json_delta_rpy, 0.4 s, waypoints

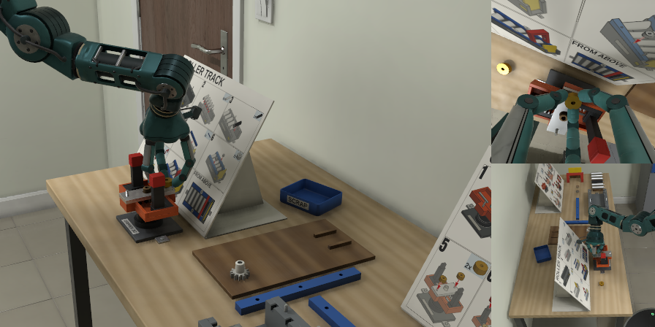R 308 -398 95, 0 -1 -100, -53 -85 1, 19, tips 0 -18 152, 15 9 152, -16 9 152. Base. Camera -606 -1254 646, 75 54 -38, 59 -81 1

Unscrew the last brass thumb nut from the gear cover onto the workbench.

{"arm": {"position": {"x": -0.7, "y": 0.6, "z": 0.9}, "rotation": {"roll": 0.7, "pitch": -0.1, "yaw": 12.5}, "grip": 0.03, "thumb": {"thumb_x": 0.0, "thumb_y": 9.5, "thumb_z": -3.9}, "index": {"index_x": -9.9, "index_y": -5.9, "index_z": -4.9}, "middle": {"middle_x": 9.9, "middle_y": -6.0, "middle_z": -5.9}}, "base": {"forward": 0.1, "left": 0.0, "turn_left": 0.0}}
